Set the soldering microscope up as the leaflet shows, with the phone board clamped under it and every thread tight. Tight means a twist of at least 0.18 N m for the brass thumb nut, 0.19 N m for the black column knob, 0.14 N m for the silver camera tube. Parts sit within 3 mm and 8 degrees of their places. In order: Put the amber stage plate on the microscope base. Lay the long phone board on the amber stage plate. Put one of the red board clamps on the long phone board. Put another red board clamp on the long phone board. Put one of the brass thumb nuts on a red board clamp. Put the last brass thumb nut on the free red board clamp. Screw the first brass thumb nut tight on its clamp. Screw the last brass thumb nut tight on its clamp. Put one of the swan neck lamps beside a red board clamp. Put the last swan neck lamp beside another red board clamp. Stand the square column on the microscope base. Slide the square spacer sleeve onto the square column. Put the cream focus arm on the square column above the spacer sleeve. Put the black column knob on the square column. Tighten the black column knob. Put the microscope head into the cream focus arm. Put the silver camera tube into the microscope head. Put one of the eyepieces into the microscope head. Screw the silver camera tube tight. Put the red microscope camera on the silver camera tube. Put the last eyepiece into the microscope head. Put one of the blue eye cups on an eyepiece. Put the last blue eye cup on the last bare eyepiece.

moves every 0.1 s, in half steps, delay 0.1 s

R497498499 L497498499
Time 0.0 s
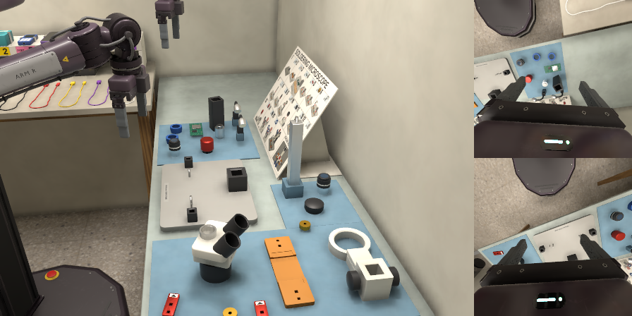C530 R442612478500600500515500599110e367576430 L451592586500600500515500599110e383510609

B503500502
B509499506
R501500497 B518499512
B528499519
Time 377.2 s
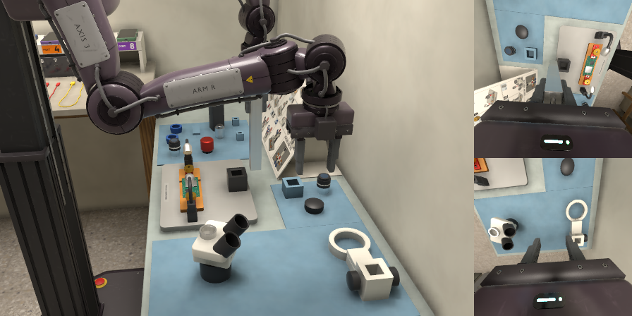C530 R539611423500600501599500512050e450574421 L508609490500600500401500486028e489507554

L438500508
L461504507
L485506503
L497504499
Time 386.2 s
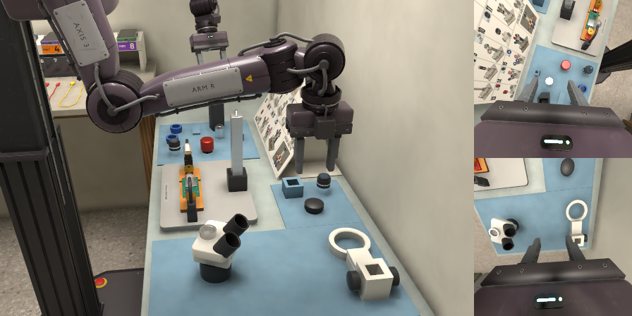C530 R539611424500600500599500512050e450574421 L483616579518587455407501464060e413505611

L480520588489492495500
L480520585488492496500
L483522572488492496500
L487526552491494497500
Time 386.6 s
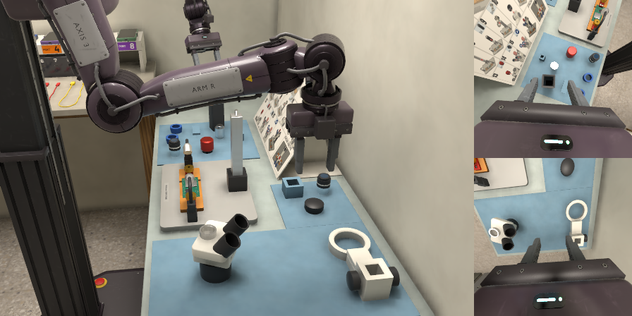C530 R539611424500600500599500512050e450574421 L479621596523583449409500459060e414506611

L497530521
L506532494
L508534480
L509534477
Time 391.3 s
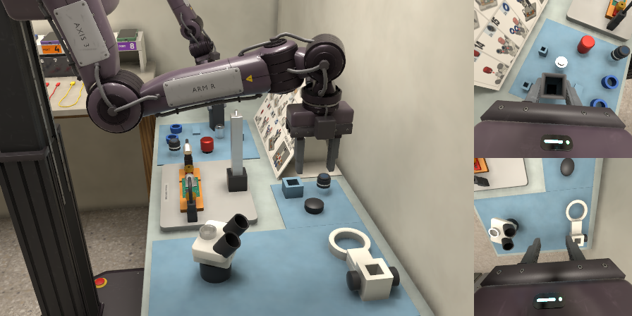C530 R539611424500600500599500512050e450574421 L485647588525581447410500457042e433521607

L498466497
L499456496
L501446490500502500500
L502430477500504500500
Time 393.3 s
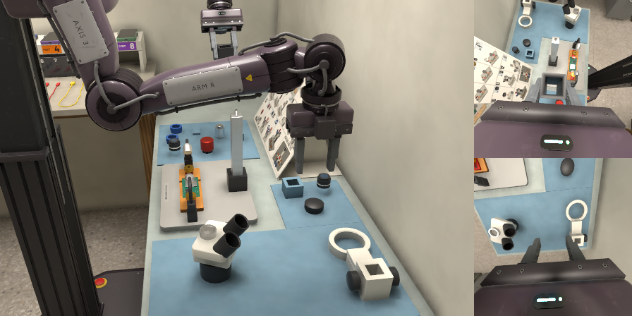C530 R539611424500600500599500512050e450573421 L496587528509581442401500484042e434503609

L514484423e569498480
L510492428499502498500
L508496432
L504502435
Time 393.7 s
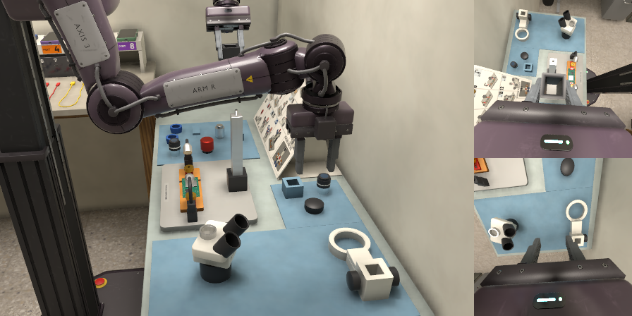C530 R539611424500600500599500512050e450574421 L499584509507581442401500488042e448504604

L506500433
L506498433
L505496436
L505500446
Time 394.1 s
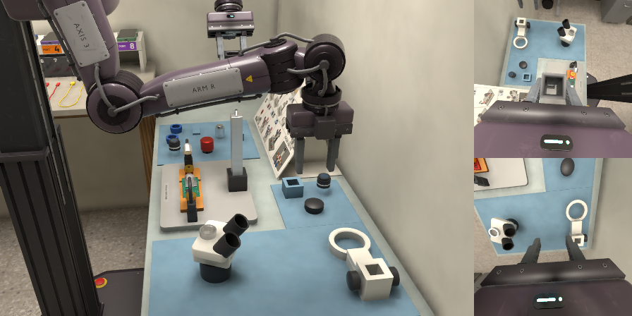C530 R539611424500600500599500512050e450574421 L501584496507581442401500488042e460506597

L504504459e537502473
Re506498501 L500508478
L498508494e509504492
L497506499
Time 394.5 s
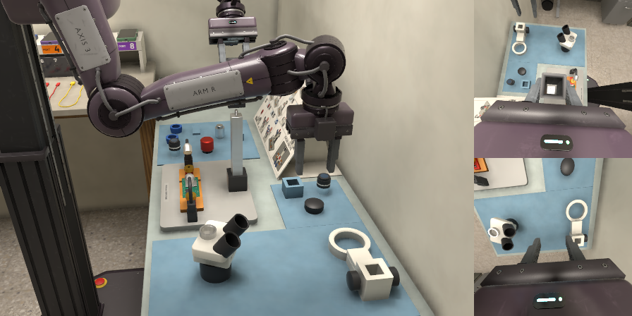C530 R539611423500600500599499512050e450574421 L502586489507581442401500488042e465506593

hold
L498500501
hold
hold
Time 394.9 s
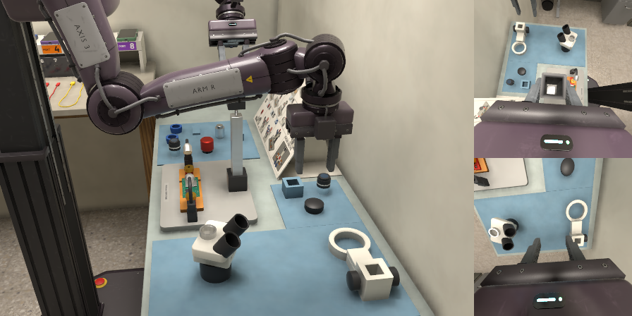C530 R539611424500600500599500512050e450574421 L502587489508581441401500488042e465507593

hold
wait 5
L498500501
L497502502
L497506502500498500500
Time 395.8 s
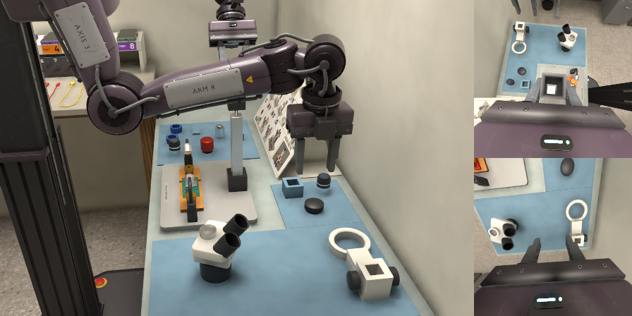C530 R539611424500600500599500512050e450574421 L502587489508581442401500488042e465507593

L498506501
L498506501
L498508501
L498510501
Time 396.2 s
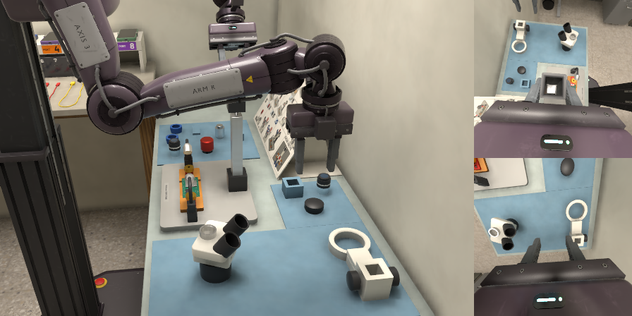C530 R539611424500600500599500512050e450574421 L502589490508581442401500487042e464508593

L497508499
L497506499
L497506499
L497506499
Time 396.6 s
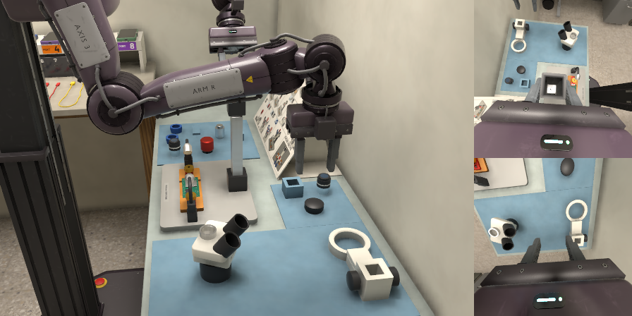C530 R539611424500600500599500512050e450574421 L502591489508581442401500487042e465509593

L498504501
L498504501
L497508499
L497510499
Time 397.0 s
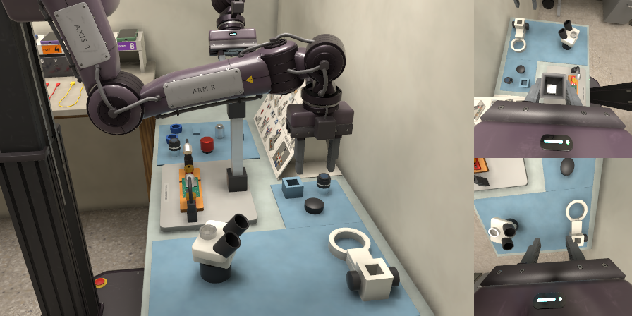C530 R539611424500600500599500512050e450574421 L502593489508581442401500487042e465510593

L497510499
L497506499
hold
hold
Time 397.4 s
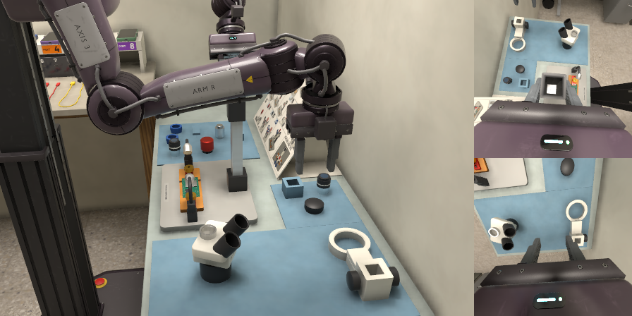C530 R539611424500600500599500512050e450574421 L502595489508581442401500487042e465511593

L498500501
L498504501
L497508499
L497508499
L497508499
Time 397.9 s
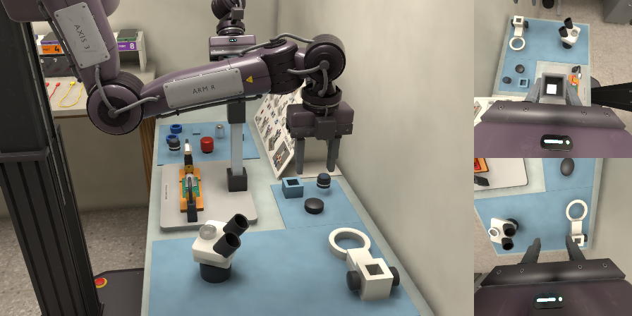C530 R539611424500600500599500512050e450574421 L502597489508581442401500487042e465512592

L497508499
L497508499
L498510501
L498510501
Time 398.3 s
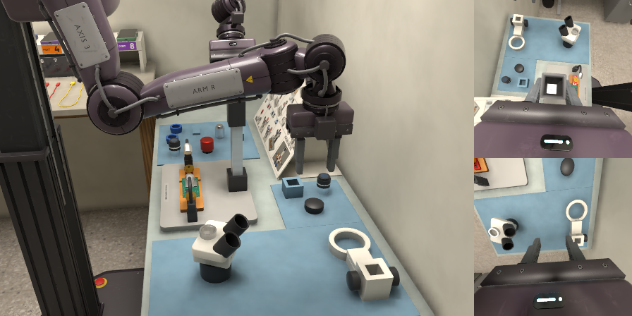C530 R539611424500600500599500512050e450574421 L502599489508581441401500487042e465513592

L497508499
L497508499
L498510501
L498510501
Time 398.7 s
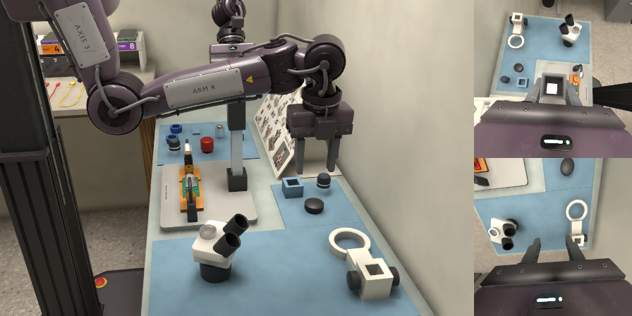C530 R539611424500600500599500512050e450574421 L502602489508581441401500487042e466514591

L497510499
L497508499
L498508501
L498510501
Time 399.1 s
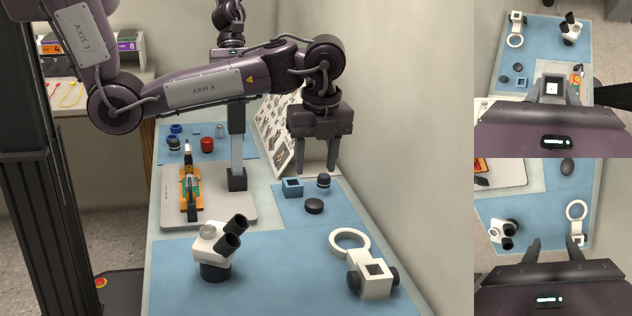C530 R539611424500600500599500512050e450574421 L502604489508581441401500487042e466515591

L497510499
L497510499
L497508499
L498508501
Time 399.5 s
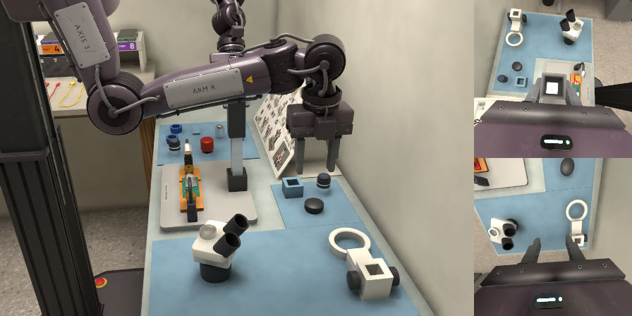C530 R539611424500600500599500512050e450574421 L502606489508581442401500487042e466517590

L498510501
L497510499
L497510499
L496510501
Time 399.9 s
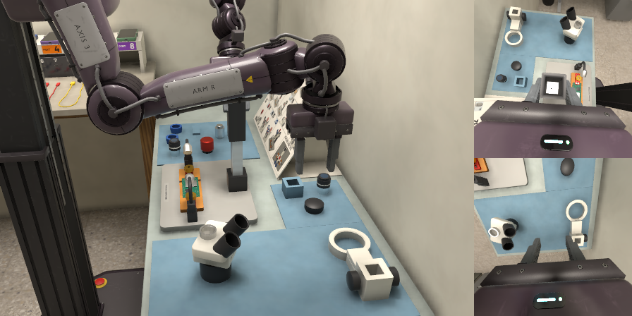C530 R539611424500600500599500512050e450574421 L502609489508581441401500487042e466518590

L497510502
L498510501
L498510501
L498508501
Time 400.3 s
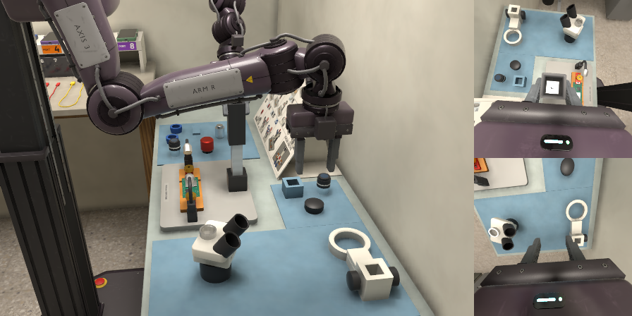C530 R539611424500600500599500512050e450574421 L502612489508581441401500487042e466519589

L497508499
L496510501
L497510499
L497508499
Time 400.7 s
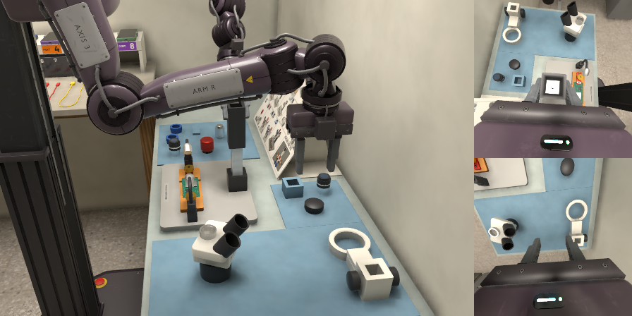C530 R539611424500600500599500512050e450574421 L502614489508581441401500487042e467520589

L498508501
L498508501
L498510501
L497510499
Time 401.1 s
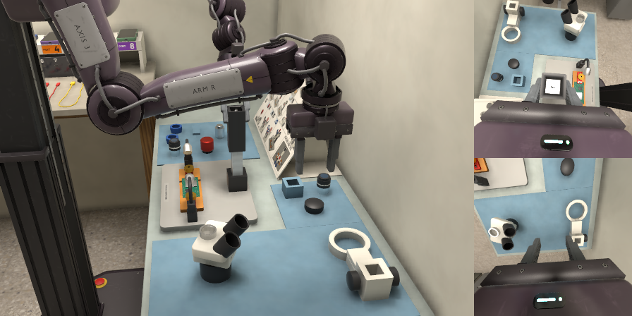C530 R539611424500600500599500512050e450574421 L502617489508581441401500487042e467522588

L497508502
L497508502
L498510501501500502500
L498510501
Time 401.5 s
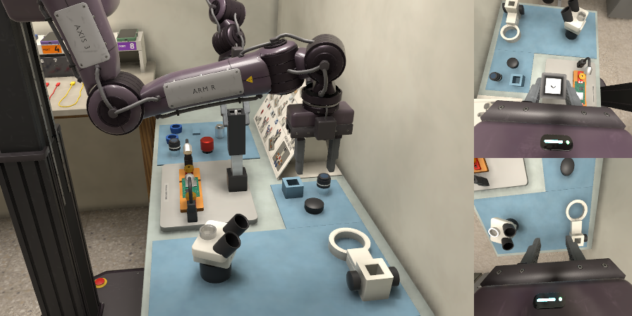C530 R539611424500600500599500512050e450574421 L502619489508581441401500487042e467523587

L498510501
L497510502
L496510501
L497510499
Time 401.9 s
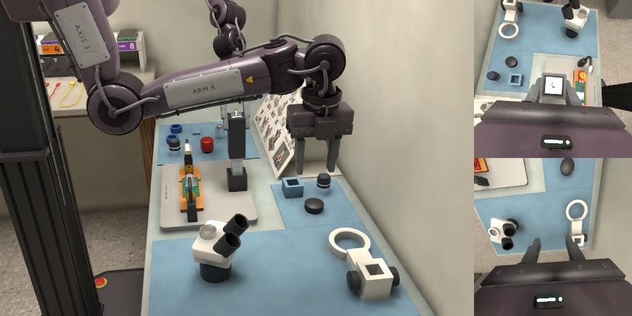C530 R539611424500600500599500512050e450574421 L502621489508581441401500487042e467524587

L498510501
L498508501
L498508501
L498510501
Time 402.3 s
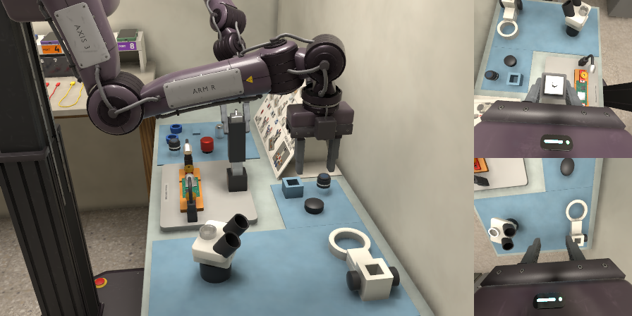C530 R539611424500600500599500512050e450574421 L502624489507581441401500487042e468525586

L498510501
L498510501
L498510501
L498510501
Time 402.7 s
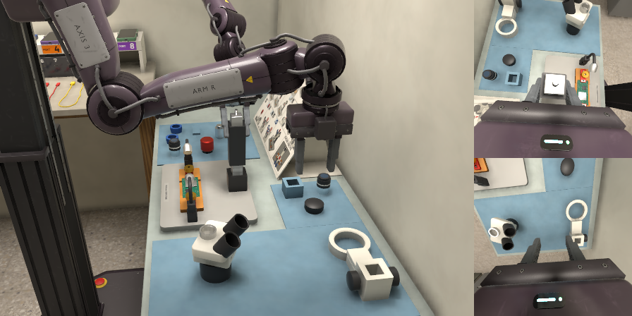C530 R539611424500600500599500512050e450574421 L502626489507581441401500487042e468527585

L498508501
L498508501
L497510502
L497510502
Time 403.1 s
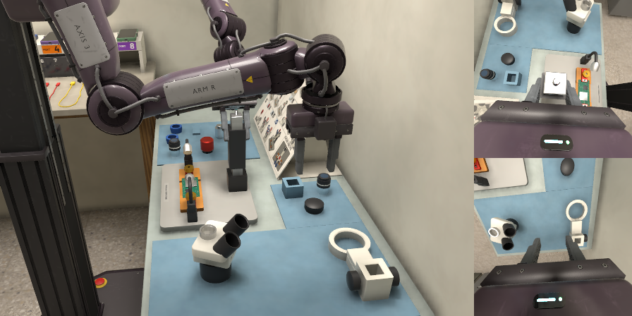C530 R539611424500600500599500512050e450574421 L502629489507581441401500487042e468528584

L497510502
L497508502
L497506502
hold
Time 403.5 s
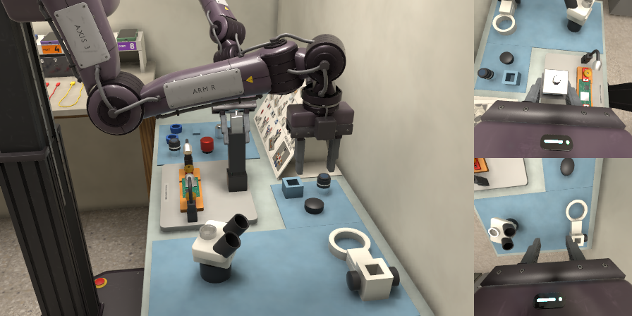C530 R539611424500600500599500512050e450574421 L502631489508581441401500487042e468529584

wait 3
L498500501
hold
L497502502
L497504502
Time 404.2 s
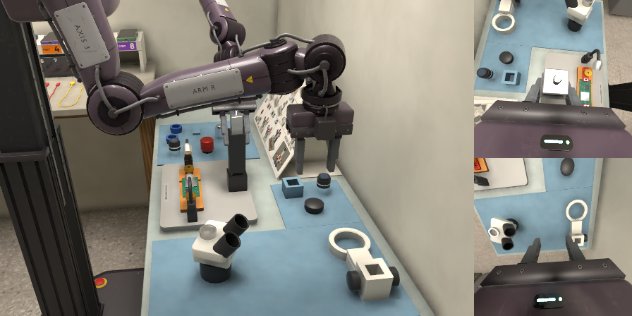C530 R539611424500600500599500512050e450574421 L502631489508581441401500487042e468530583

L497504502
L497506502
L498506501
L498506501
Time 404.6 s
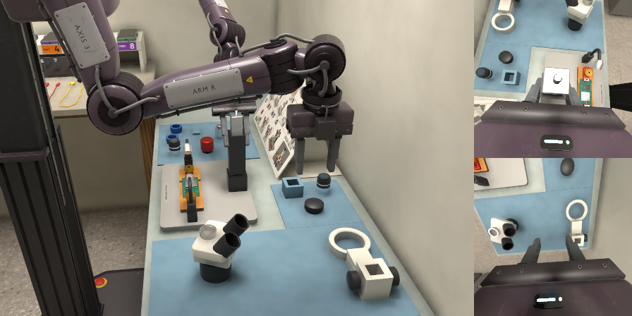C530 R539611424500600500599500512050e450574421 L502633489508581441401500487042e468530583

L497506502
L497506502
L497504502
L498498501500500500500
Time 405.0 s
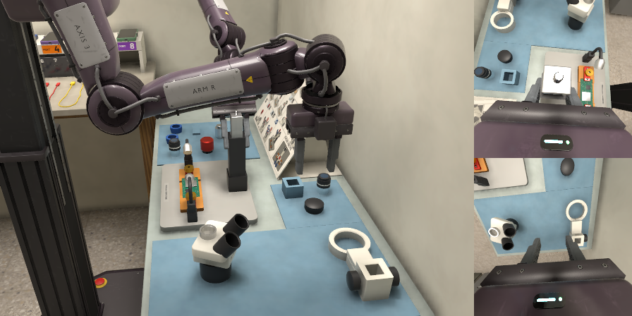C530 R539611424500600500599499512050e450574421 L502634489508581441401500487042e468531582

hold
hold
hold
hold
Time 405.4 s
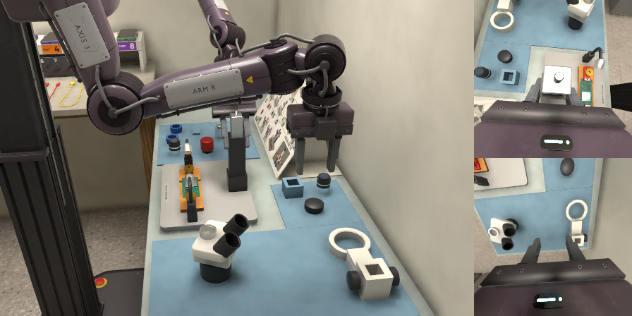C530 R539611424500600500599500512050e450574421 L502634489507581441401500487042e468531582

hold
L497500502502500499518
hold
hold
hold
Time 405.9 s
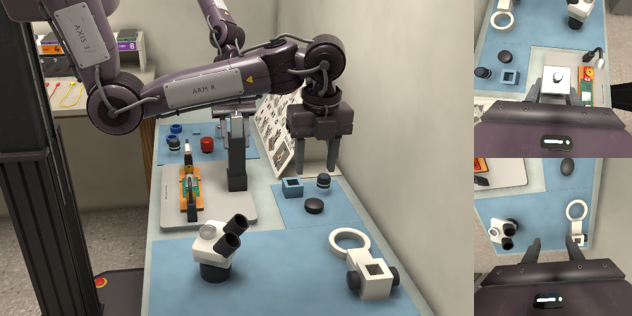C530 R539611424500600500599500512050e450574421 L502634489508581441401500487045e468531583

hold
hold
hold
hold
L498490504
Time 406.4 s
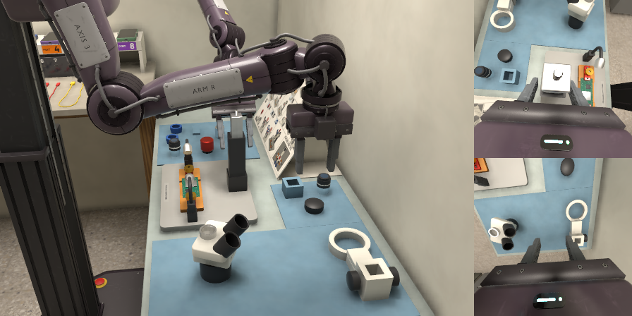C530 R539611424500600500599500512050e450574421 L502634490508581442401500487060e468531583

L498480511
L497470521
L495462528
L493454533
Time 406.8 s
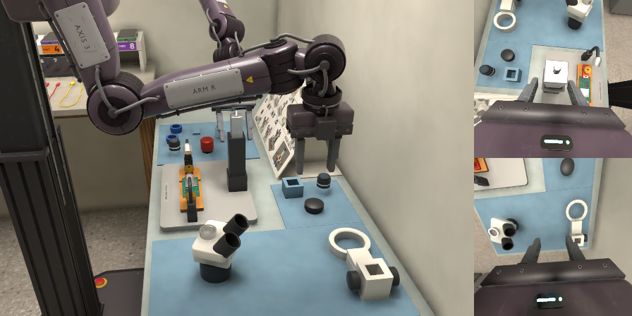C530 R539611424500600500599500512050e450574421 L501628494508581442401500487060e465526587

L492450539
L491454547504494502500
L489462555509488506500
L487472567514482510500
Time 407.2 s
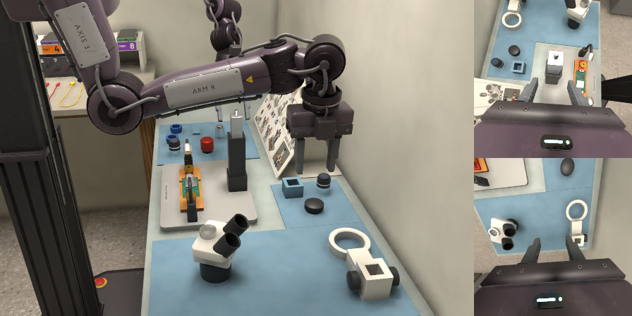C530 R539611424500600500599500512050e450574421 L499617506509584446402498480060e459519596

L484480573518476512500
L479482577519474511500
L479482579519474511500
L479482579519474511500
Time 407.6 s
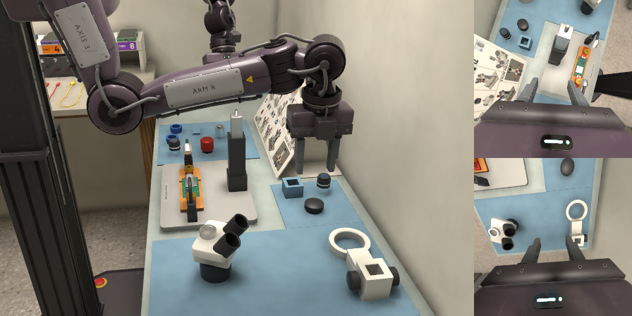C530 R539611424500600500599500512050e450574421 L496614522511591459407494463060e449513603

L482482577519474511500e472474516
L481482575521474513500
L481480575522474512500
L479478577521474510500
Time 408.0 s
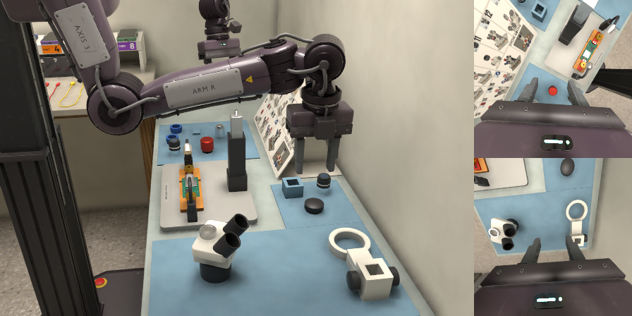C530 R539611424500600500599500512050e450575421 L491609542509597478419494442060e442508606

L477478580519474511500
L478478582521474513500
L481480580521474513500
L484482569517478511500
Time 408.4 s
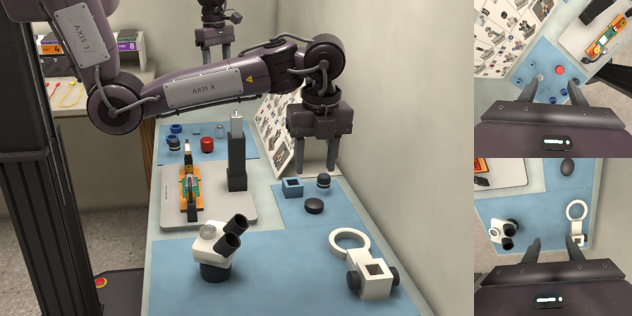C530 R539611424500600500599500512050e450575421 L487604560504600493433497426060e435505609

L485484553513482508500
L488488537512488507500
L493492522508494504500
L497494509504496502500
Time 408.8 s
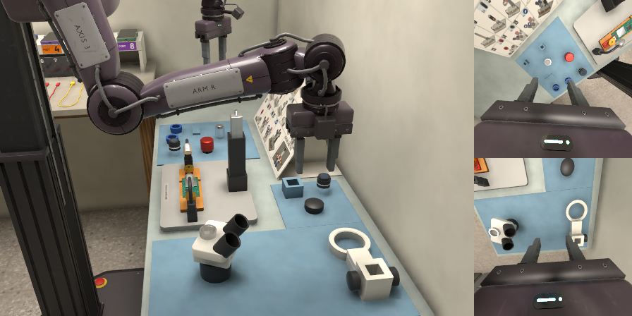C530 R539611424500600500599500512050e450575421 L485602567500600500439500421060e432504609

hold
hold
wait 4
L499500496
hold
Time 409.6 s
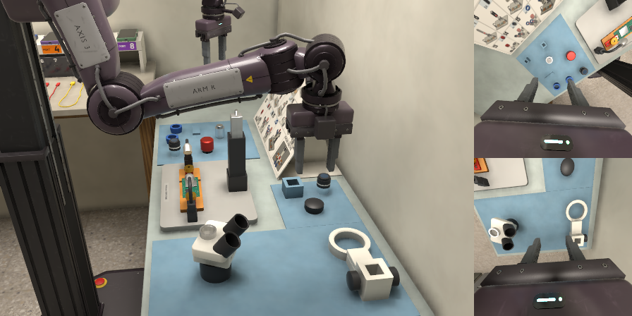C530 R539611424500600500599500512050e450575421 L486602567500600500439500420060e433504609

hold
hold
R499502498 L497500499
R499512498e504510502 L497510499e504506499
